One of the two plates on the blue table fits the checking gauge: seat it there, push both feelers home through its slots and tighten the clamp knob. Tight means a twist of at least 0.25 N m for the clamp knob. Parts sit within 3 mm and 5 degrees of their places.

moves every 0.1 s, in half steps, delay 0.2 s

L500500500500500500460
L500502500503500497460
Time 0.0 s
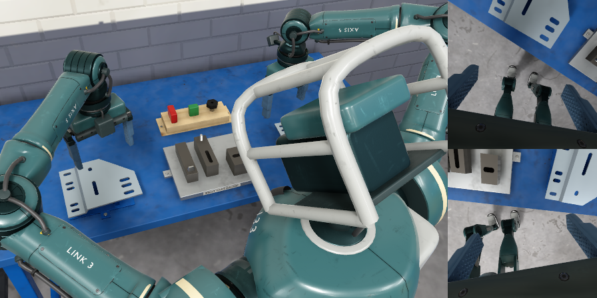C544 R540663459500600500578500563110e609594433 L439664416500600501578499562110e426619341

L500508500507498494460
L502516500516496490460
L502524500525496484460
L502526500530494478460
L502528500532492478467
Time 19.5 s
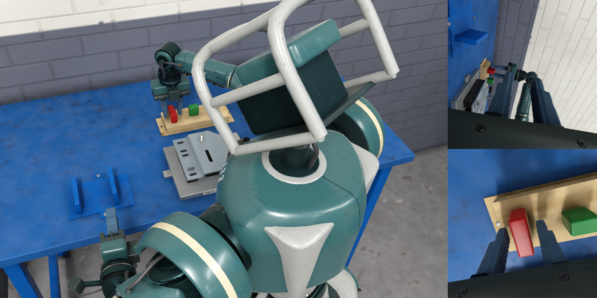C544 R465717515500600500595500532036e531666480 L442687393474498597501400498024e425652282

R500500500500502500464
hold
hold
hold
hold
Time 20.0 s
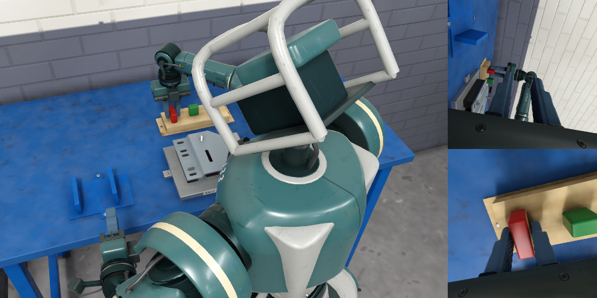C544 R465718515500600500595500532020e531666480 L442687393474498597501400498024e425652282

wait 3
R500484500
R500468500
R500442500
R503426495
R511420479
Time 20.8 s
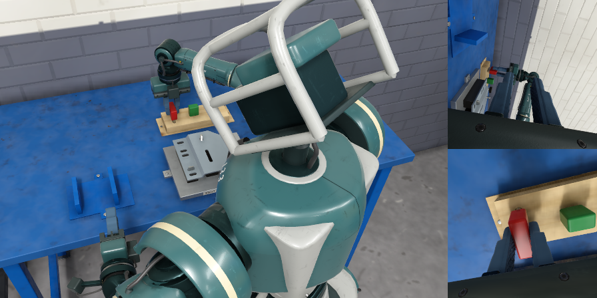C544 R465711515500600500595500532019e531664481 L442687393474498597501400498024e425652282

R525430459
R538452437498500500500e559500520
R548478420e572496523
R553496408e578486524
R555500406e569478520
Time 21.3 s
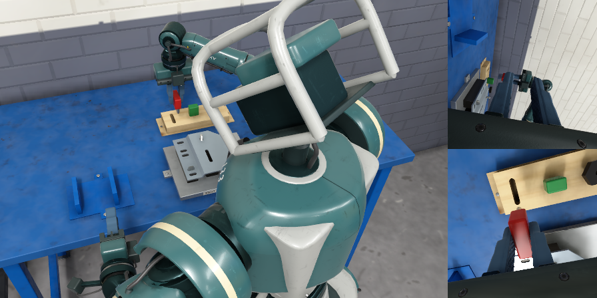C544 R470697505499600500595501532019e539661485 L442687393474498597501400498024e425652282

R555502406e563486513
R553500406
R553502406
R553502408496500501500
R551506415
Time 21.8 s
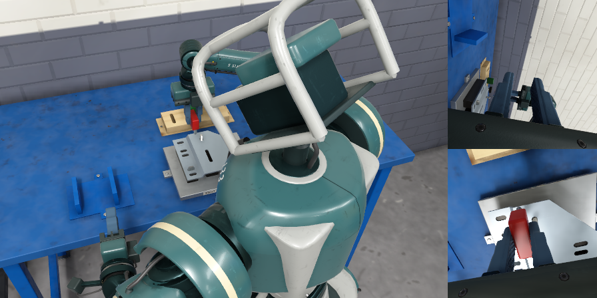C544 R486696479500600500595500532019e558658489 L442687393474498597501400498024e425652282

R542512428
R524520455
R510524481
R503518497
hold
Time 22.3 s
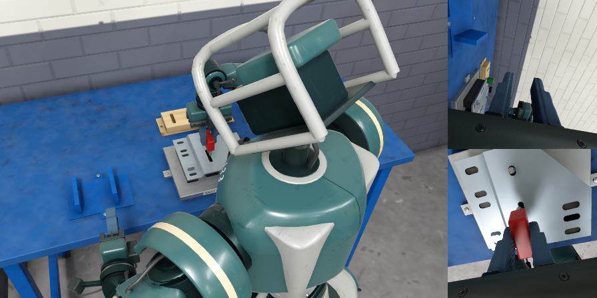C544 R494700464499600499595501532019e564661489 L442687393474498597501400498024e425652282

hold
hold
R500506500
R500512500501500498500
R500518502
R499520502
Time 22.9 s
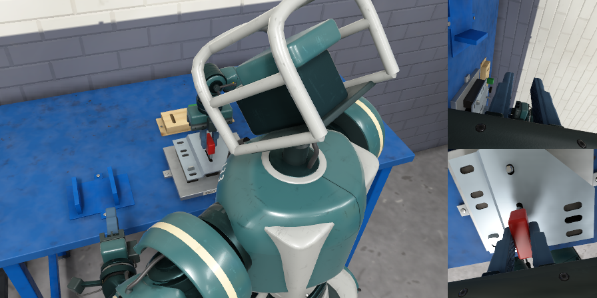C544 R495702464500600499595500532019e564662489 L442687393474498597501400498024e425652282

R500522500
R500522500
R500522500
R500518500
R500510500
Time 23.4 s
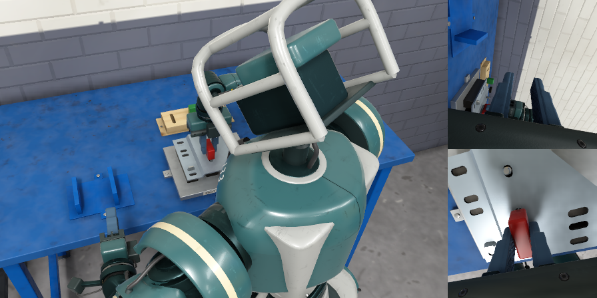C544 R495708465501600500595499532019e564664488 L442687393474498597501400498024e425652282

hold
hold
R500508500500500500512
hold
hold
hold
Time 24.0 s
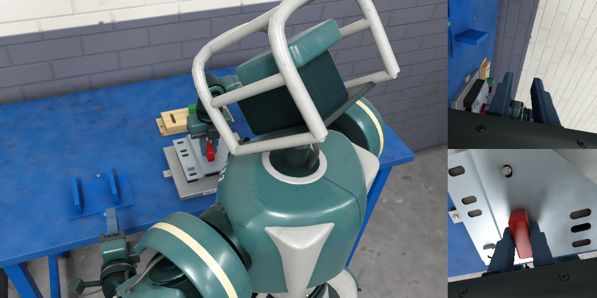C544 R495710464501600500595499532029e565665488 L442687393474498597501400498024e425652282

R500490500
R500476500
R498458507
R495440520
R489446546500500500515
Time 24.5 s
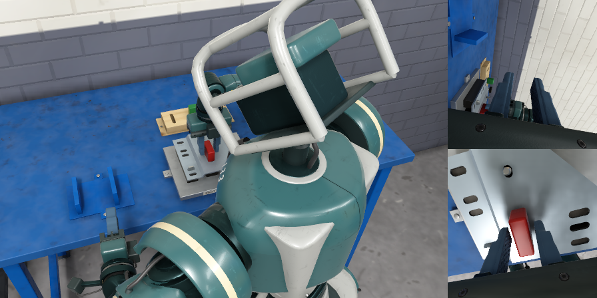C544 R494705465500600500595500532031e564663488 L442687393474498597501400498024e425652282

R482472579
R478498600
R476504609
R475502607502500500500
R475502605
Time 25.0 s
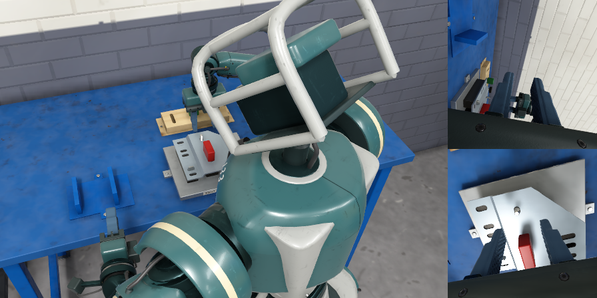C544 R490698485500600499595500532046e563659490 L442687393474498597501400499024e425652282

R475502607
R476504609
R478512600502498500500
R479526590
R483536566
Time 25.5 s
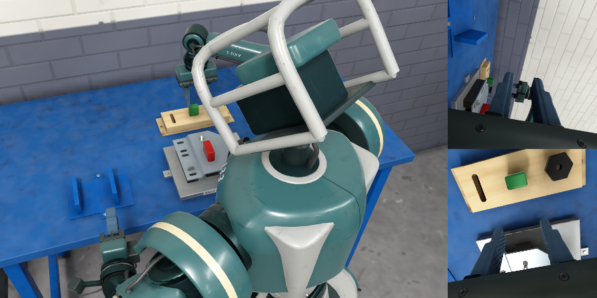C544 R484699510500600499595500532046e556656490 L442687393474498597501400499024e425652282

R492540535
R498532509
hold
hold
hold
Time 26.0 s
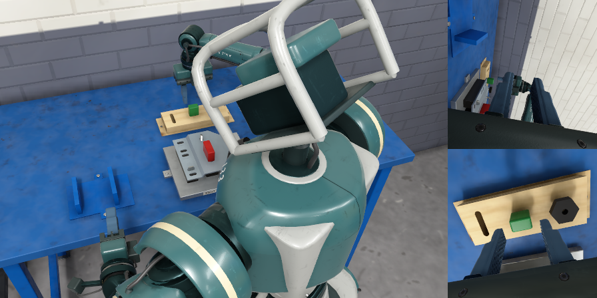C544 R482707521500600499595500532046e549657488 L442687393474498597501400498024e425652282

R500512498
R498524499500502500500
R498536499
R500538498
R500536498
R500528500
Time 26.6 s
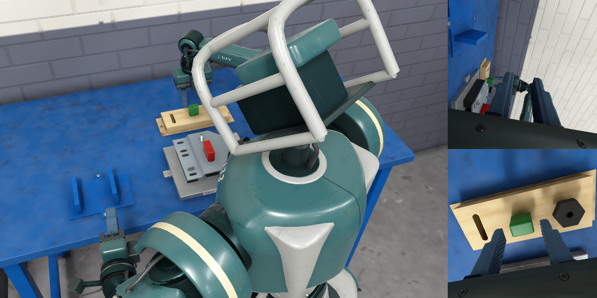C544 R481712520500600499595500531046e548660488 L442687393474498597501400498024e425652282

R500518500
hold
hold
R500500498500500500460
R500500500500500500460
